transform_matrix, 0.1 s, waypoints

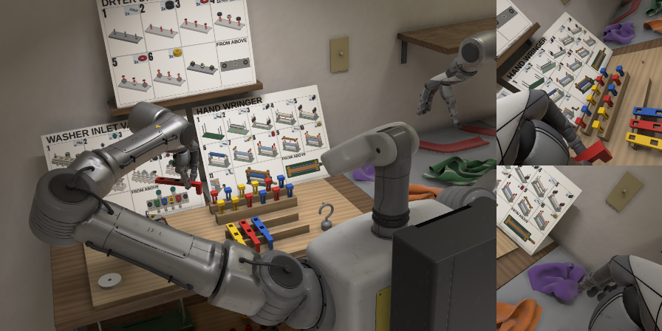R 460 -513 250, 0 0 -100, 100 0 0, 104, tips 9 -10 133, 25 112 135, 7 113 135, -11 113 131. L 568 195 212, 2 -1 -100, -67 74 -2, 1, tips 17 -38 133, 17 -62 135, 7 -48 68, -11 -46 60. Base. Camera -627 596 826, 82 -39 -42, -46 -89 -8
right matrix: -0.001 1.000 -0.002 0.460 1.000 0.001 0.001 -0.513 0.001 -0.002 -1.000 0.250; gripper: 0.104; thumb: 0.009 -0.010 0.133; index: 0.025 0.112 0.135; middle: 0.007 0.113 0.135; ring: -0.011 0.113 0.131
left matrix: -0.744 -0.668 0.024 0.568 -0.668 0.744 -0.010 0.195 -0.011 -0.024 -1.000 0.212; gripper: 0.001; thumb: 0.017 -0.038 0.133; index: 0.017 -0.062 0.135; middle: 0.007 -0.048 0.068; ring: -0.011 -0.046 0.060
base: 0.000 0.000 0.000

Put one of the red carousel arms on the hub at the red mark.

right matrix: 0.000 1.000 -0.001 0.460 1.000 0.000 0.000 -0.513 0.000 -0.001 -1.000 0.250
left matrix: -0.568 -0.822 0.042 0.590 -0.823 0.568 0.005 0.246 -0.028 -0.031 -0.999 0.225; thumb: 0.020 -0.067 0.122; index: 0.022 -0.034 0.122; ring: -0.011 -0.045 0.061
